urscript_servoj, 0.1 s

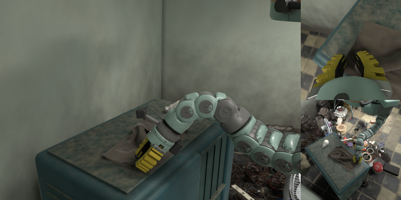R joints 47 14 12 23 40 -32 163, 595 -383 28, 58 -25 -77, -39 -92 0, 25. Torso joints 605. Camera 867 180 427, -44 -83 -34, -88 47 0
servoj([0.8286, 0.2481, 0.2126, 0.3955, 0.6909, -0.5582, 2.8374])
rq_move(181)
set_torso([0.605])

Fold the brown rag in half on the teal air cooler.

servoj([0.8527, 0.2500, 0.2057, 0.4107, 0.7027, -0.5688, 2.8607])
rq_move(186)
